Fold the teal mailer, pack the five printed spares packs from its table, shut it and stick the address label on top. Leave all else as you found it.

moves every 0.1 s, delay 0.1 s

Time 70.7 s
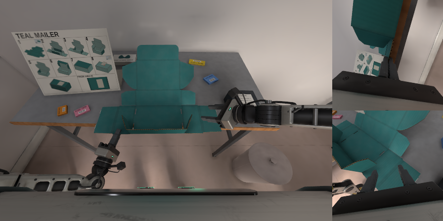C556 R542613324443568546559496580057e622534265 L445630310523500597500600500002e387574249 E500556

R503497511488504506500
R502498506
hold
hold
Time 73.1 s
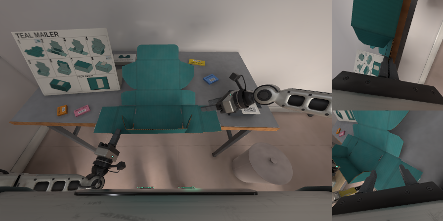C556 R543611332437572530566529569067e621541265 L445630310523500597500600500002e387574249 E500556

R496501516485508506503
R497502516485508505500
R497503515485508505503
R496502515485508505500
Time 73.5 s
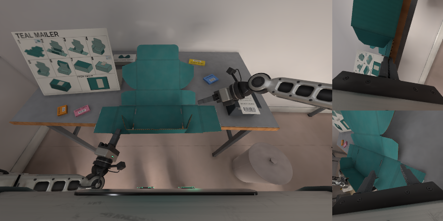C556 R541612338434572521570549552073e617544272 L445630310523500597500600500002e387574249 E500556

R496502515484507505503
R496502515485507505500
R496503515485508505503
R496503515485508505500
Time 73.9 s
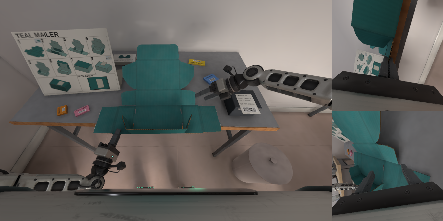C556 R540613345430571512570564531079e611547279 L445630310523500597500600500002e387574249 E500556

R496503516485508505500
R494505516488506505500
R491508517491505504500
R485511515
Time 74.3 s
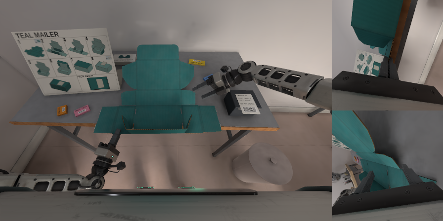C556 R537615352426567505567573511079e604551286 L445630310523500597500600500002e387574249 E500556

R480511512498501500504e479505515
R480508507
R483503503501500500497
R490502500
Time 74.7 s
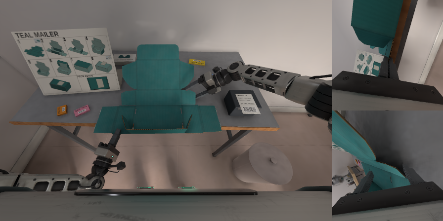C556 R529618356425567504567574507083e595553292 L445630310523500597500600500002e387574249 E500556

hold
hold
hold
hold
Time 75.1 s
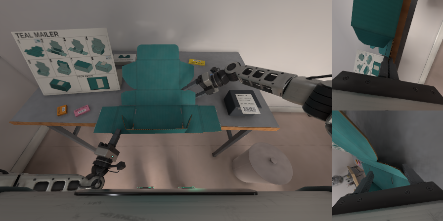C556 R528619356425566505567574508080e594554292 L445630310523500597500600500002e387574249 E500556

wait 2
R499497499499500498500
R498495497497500496496
R497494496496499494500
R497496495495498493496
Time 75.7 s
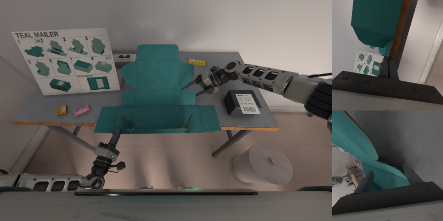C556 R527618355427569503569572506076e594552292 L444630310523500597500600500002e387574249 E500556

R497497494495498492500
R497498493495498492497
R497498492495498492500
R497499492495498492496
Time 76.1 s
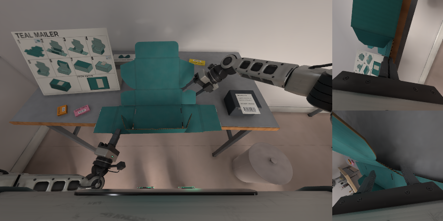C556 R526616353436576497576565503069e593548295 L444630310522500597500600500002e387574249 E500556

R496499493495499492500
R495499493494499492497
R496500493494498492500
R496500493495498492497
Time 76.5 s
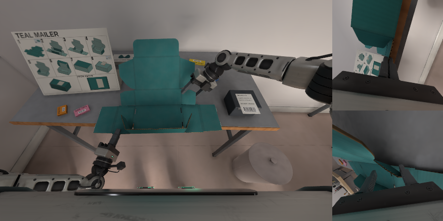C556 R525616350445583489584555500063e590544298 L444630310522500597500600500002e387574249 E500556

R496500492495498492500e489490508
R495500492495498492496
R495500493495499492500
R494501493495499492497
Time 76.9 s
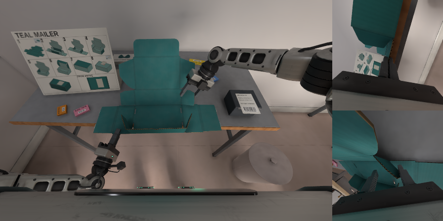C556 R523616346456588481590544499056e585540302 L445629310522500597500600500002e387574249 E500556

R494501492495498492500
R495502492495498492497
R495502493495499493500
R495502493495499493496
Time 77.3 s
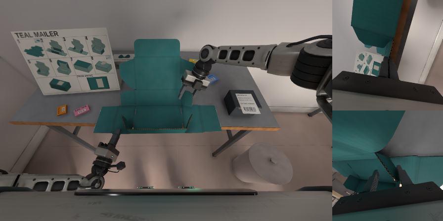C556 R521616343468591474594533498050e579539304 L445629310523500597500600500002e387574249 E500556

R495502493495498492500
R495503493494498492497
R495504494494499492500
R495504493495499492497
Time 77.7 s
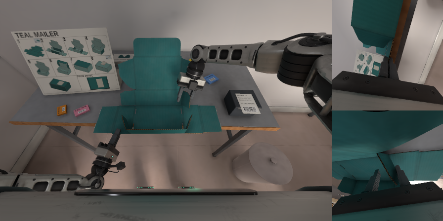C556 R519617340479592466598522499043e571539306 L445629310523500597500600500002e387574249 E500556

R495503494495498492500
R495503494495498492496
R495504494495498492500
R495504494495498492500
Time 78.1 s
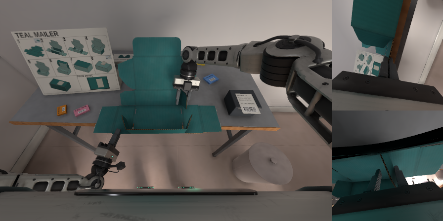C556 R517618338491591459599510500037e562540308 L445629310523500597500600500002e387574249 E500556

R496503495496499494500
R498502497497499496500
R500502498
R500501499500500499503
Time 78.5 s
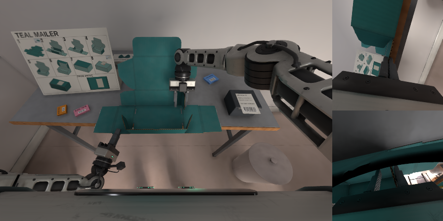C556 R516620336500588453600501501037e554542308 L445629310523500597500600500002e387574249 E500556

hold
R500500501500500500496
hold
R499500500
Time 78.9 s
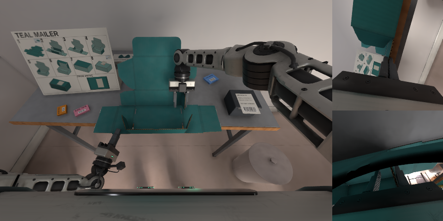C556 R516620336501588453600500501036e554543308 L445629310523500597500600500002e387574249 E500556

hold
hold
hold
R501501499503500500503
R502502499506500500494
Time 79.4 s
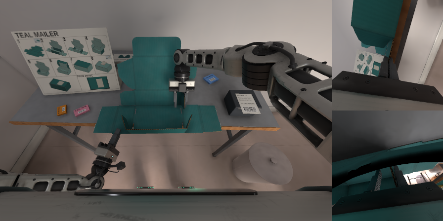C556 R516620336501588453600500502036e554543308 L445629310523500597500600500002e387574249 E500556

R503503498509500500500e518486502
R502504497511500500500
R502504496512500500496
R503504496512500500492
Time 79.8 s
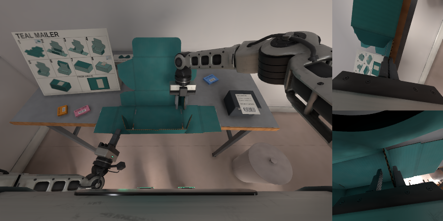C556 R517622335501594466600500502026e561538308 L445630310523500597500600500002e387574249 E500556

R503504497513501500500
R502505497513501500496
R502504497512500500500
R502504497512500500496
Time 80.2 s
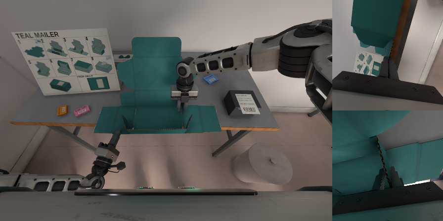C556 R518624333500599484600500501018e568533308 L445630310523500597500600500002e387574249 E500556

R503505498512500500500
R503505498512500500500
R502504499510500500500e508498498
R501503499507500500500
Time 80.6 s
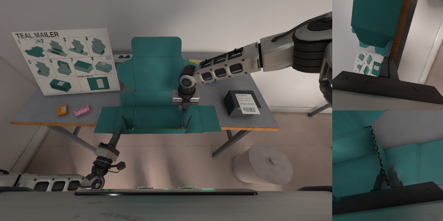C556 R519626332500600502600500501014e572530307 L445630310523500597500600500002e387574249 E500556

R500502499
R499501500501499500503
hold
R500500500500500500495
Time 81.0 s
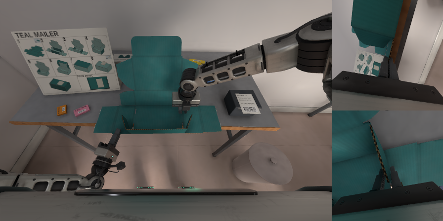C556 R519626332500600506600500502017e573529307 L445629310523500597500600500002e387574249 E500556

hold
hold
R500499500498500500500
R500498501494500500500
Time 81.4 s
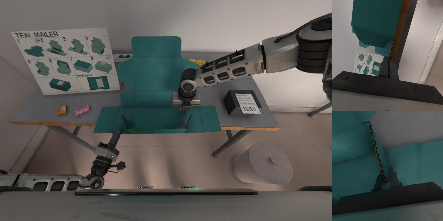C556 R519626332500600506600500501012e573529307 L445629310523500597500600500002e387574249 E500556

R500496502490500500500
R500495502488500500500
R500494503487500500500
R500494503486500500500
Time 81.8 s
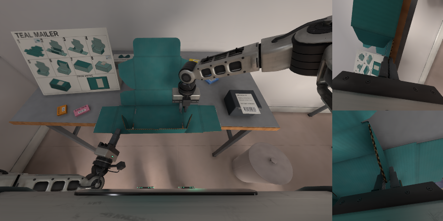C556 R519624333500600491600500501012e573531307 L445629310523500597500600500002e387574249 E500556

R500495503486500500500
R500496503487500500500
R500497503490500500500
R499497502493500500500
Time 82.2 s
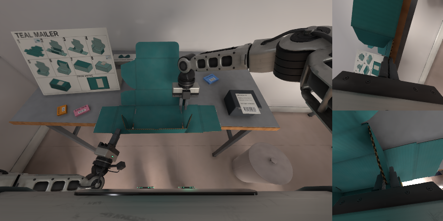C556 R519622334500596472600500501012e568536307 L445629310523500597500600500002e387574249 E500556

R499498501496500500500
hold
hold
R500499501498499499503
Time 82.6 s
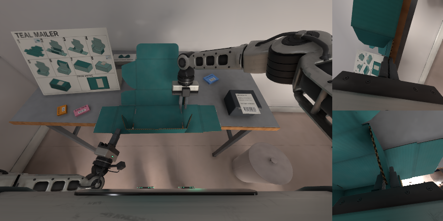C556 R519621335500594467600500501012e565538308 L445629310523500597500600500002e387574249 E500556

R500498502496499499500
R500497503493499499495
R500497504491500499500
R499497504489500500500
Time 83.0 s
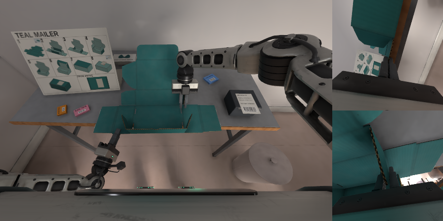C556 R519620336502591460600499502010e562539308 L445629310522500597500600500002e387574249 E500556

R499497503489500500500
R499498503492500500500
R499499502494500500500
hold
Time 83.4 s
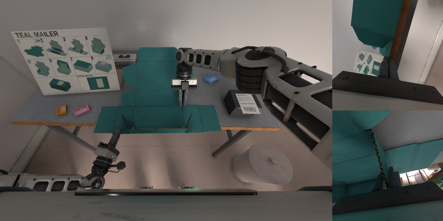C556 R518619337501585448600500502010e551545307 L445629310522500597500600500002e387574249 E500556

R500500500
hold
hold
R500499499499500499500 L500500498
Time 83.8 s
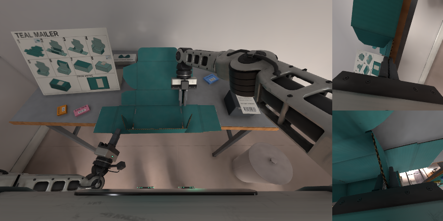C556 R518619337501584446600500502010e547547306 L445629310522500597500600500002e387574249 E500556

R500499498498500499500 L501500496
R500500495496500500500 L501500494
R501499494495500500500 L501500493
R500499493495500500500 L500500492
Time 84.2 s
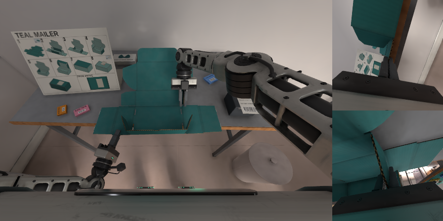C556 R519619336502582442600499502010e545548306 L445629308522500598500600500002e387574248 E500556

R500499493495500500500 L500500492
R500499494495500500500 L500500492
R500499494496499500500e483506494 L500500492
R500499494496499500500 L500500493
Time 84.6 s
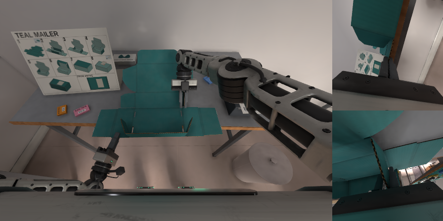C556 R519619333502577437600500502010e541550304 L445629305522500598500600500002e387574247 E500556

R500499495497500500500e483507493 L500500495
R500500498
hold
hold
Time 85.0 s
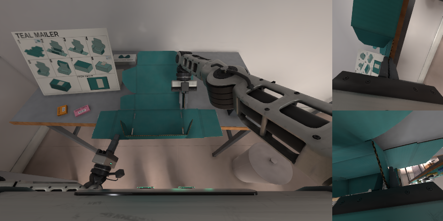C556 R519619332502575434600500502010e535553302 L445630303522500597500600500002e387574246 E500556

hold
hold
hold
L501499501
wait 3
R501500500500500500496 L500500500
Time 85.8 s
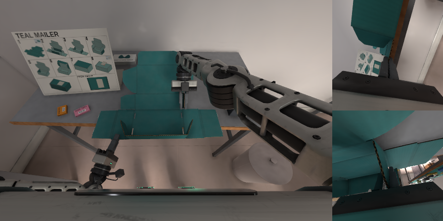C556 R519619332502575434600500502010e535553302 L445630303523500597500600500002e387574246 E500556

R502500500e507498503
R502500500
R502500500500500499497
hold
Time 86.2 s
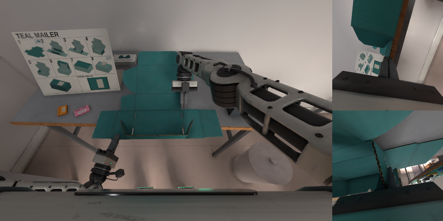C556 R519619332501575434600500502003e537553303 L445630303523500597500600500002e387574247 E500556

hold
R502502501503499499500e523492508
R502502500506499499500
R503503497509500499500
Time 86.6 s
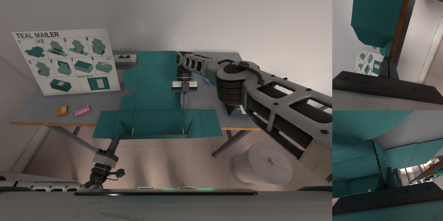C556 R519619332501577436600500502002e541552304 L445630304522500597500600500002e387574247 E500556

R502503495512500499500e545479508
R502504495513500499500
R502504496513500499500
R502504496513500499500
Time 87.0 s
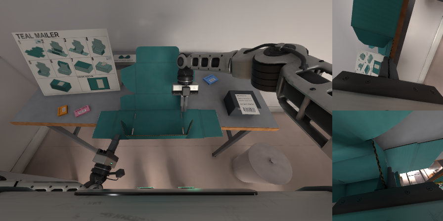C556 R519621330501586450600501502002e560544307 L445630303523500597500600500002e387574247 E500556

R502504496513500499500
R502504497512500499500e515486500
R501505498512500499500
R502505498513500499500
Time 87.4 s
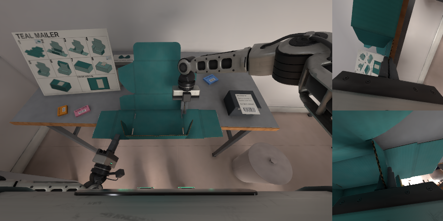C556 R519622328500594466600501502002e569538307 L445630303523500597500600500002e387574247 E500556

R502505498513500499500
R502505498513500499500
R502504499513500499500
R502504499513500499500
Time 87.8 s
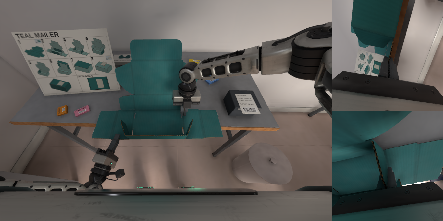C556 R519624326500599484600500503002e574534306 L445630303523500597500600500002e387574247 E500556

R502505499513500499500
R502506499513500499500
R502506500513501499500
R502505500513501499500e506504498
